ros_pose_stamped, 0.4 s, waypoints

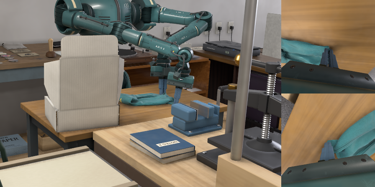R 537 68 14, -9 -10 -99, -65 -75 13, 0. L 400 96 16, 20 -13 -97, 25 96 -8, 4. Base. Camera 1969 -1110 561, -79 55 -27, 56 83 4
right_pose: {position: {x: 0.5370, y: 0.0675, z: 0.0141}, orientation: {x: 0.935, y: -0.348, z: -0.024, w: 0.060}}
right_gripper: {position: 0.0000}
left_pose: {position: {x: 0.4001, y: 0.0958, z: 0.0163}, orientation: {x: 0.122, y: 0.985, z: -0.053, w: 0.109}}
left_gripper: {position: 0.0040}
base: {forward: 0.0000, left: 0.0000, turn_left: 0.000}

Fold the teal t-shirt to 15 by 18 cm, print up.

right_pose: {position: {x: 0.5223, y: 0.0847, z: 0.0121}, orientation: {x: 0.976, y: -0.208, z: -0.017, w: 0.061}}
right_gripper: {position: 0.0024}
left_pose: {position: {x: 0.3883, y: 0.0995, z: 0.0173}, orientation: {x: 0.114, y: 0.988, z: -0.043, w: 0.091}}
left_gripper: {position: 0.0043}
base: {forward: 0.0000, left: 0.0001, turn_left: 0.000}
